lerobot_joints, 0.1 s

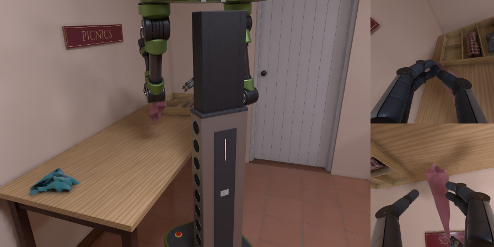R joints -14 -18 135 -24 -64 -93, 487 -115 310, 58 46 -67, -59 80 4, 53, tips 0 -36 146, 12 34 146, -12 34 147. L joints -9 18 126 35 -106 49, 627 59 487, 88 -24 -41, -45 -69 -57, 0, tips 0 5 144, 12 -4 148, -12 0 145. Torso joints 788. Base. Camera -1204 649 726, 86 -38 -34, -41 -91 -3
{"right_j1.pos": -14.3, "right_j2.pos": -18.2, "right_j3.pos": 135.1, "right_j4.pos": -23.6, "right_j5.pos": -64.1, "right_j6.pos": -93.1, "right_grip.pos": 42, "right_thumb_x.pos": 0.0, "right_thumb_y.pos": -35.5, "right_thumb_z.pos": 145.6, "right_index_x.pos": 11.5, "right_index_y.pos": 34.3, "right_index_z.pos": 146.5, "right_middle_x.pos": -11.5, "right_middle_y.pos": 34.0, "right_middle_z.pos": 146.7, "left_j1.pos": -9.1, "left_j2.pos": 18.2, "left_j3.pos": 125.9, "left_j4.pos": 35.1, "left_j5.pos": -105.8, "left_j6.pos": 48.9, "left_grip.pos": 0, "left_thumb_x.pos": 0.0, "left_thumb_y.pos": 4.8, "left_thumb_z.pos": 143.6, "left_index_x.pos": 11.5, "left_index_y.pos": -4.4, "left_index_z.pos": 147.5, "left_middle_x.pos": -11.5, "left_middle_y.pos": 0.2, "left_middle_z.pos": 144.7, "t1.pos": 787.9, "forward.pos": 0.0, "left.pos": 0.0, "turn_left.pos": 0.0}

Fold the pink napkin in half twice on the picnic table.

{"right_j1.pos": -15.5, "right_j2.pos": -18.5, "right_j3.pos": 135.2, "right_j4.pos": -25.3, "right_j5.pos": -64.4, "right_j6.pos": -91.5, "right_grip.pos": 42, "right_thumb_x.pos": 0.0, "right_thumb_y.pos": -35.4, "right_thumb_z.pos": 145.6, "right_index_x.pos": 11.5, "right_index_y.pos": 34.4, "right_index_z.pos": 146.4, "right_middle_x.pos": -11.5, "right_middle_y.pos": 34.2, "right_middle_z.pos": 146.7, "left_j1.pos": -8.5, "left_j2.pos": 18.6, "left_j3.pos": 125.4, "left_j4.pos": 37.4, "left_j5.pos": -105.4, "left_j6.pos": 52.4, "left_grip.pos": 0, "left_thumb_x.pos": 0.0, "left_thumb_y.pos": -5.9, "left_thumb_z.pos": 138.3, "left_index_x.pos": 11.5, "left_index_y.pos": 8.7, "left_index_z.pos": 141.0, "left_middle_x.pos": -11.5, "left_middle_y.pos": 6.6, "left_middle_z.pos": 141.0, "t1.pos": 787.9, "forward.pos": 0.1, "left.pos": -0.1, "turn_left.pos": 0.0}
